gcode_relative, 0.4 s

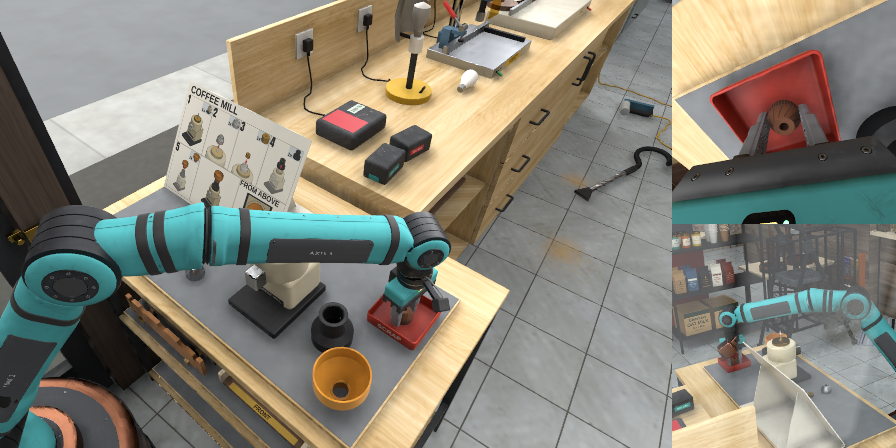R 628 -694 31, 0 0 -100, -94 35 0, 41. Camera 60 -781 807, 66 30 -69, 45 -89 4

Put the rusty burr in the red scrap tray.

G91 G1 X-0.9 Y-0.2 Z-0.1 A0.1 B0.1 C0.0 S57.9
